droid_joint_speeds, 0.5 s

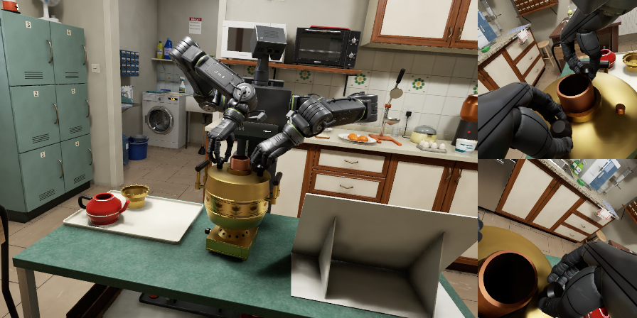R joints 126 11 -126 96 89 -75 114, 553 -57 280, 0 0 -100, 81 -58 0, 20, tips 14 21 105, 20 51 105, 4 56 106, -9 36 47, -18 35 43. L joints 101 35 -101 78 129 -55 -14, 569 63 278, -30 -22 -93, -59 81 0, 20, tips 12 -24 104, 20 -55 105, 5 -57 106, -9 -36 47, -18 -36 43. Torso joints 704. Base. Camera 1371 96 532, -95 -12 -29, -15 99 8

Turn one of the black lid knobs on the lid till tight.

[-0.07, 0.56, 0.06, 0.24, -0.16, 0.94, -1.69, 0.53, -0.002, -0.017, -0.001, 0.000, 0.021, 0.000, 0.000, 0.015, -0.002, 0.001, -0.002, 0.008, -0.001, -0.001, 0.006, 0.00, 0.00, 0.00, -0.01, 0.00, 0.00, 0.00, 0.94, 0.000, 0.000, 0.000, 0.000, 0.000, 0.000, 0.000, 0.000, 0.000, 0.000, 0.000, 0.000, 0.000, 0.000, 0.000, -0.001, 0.000, 0.000, 0.000]
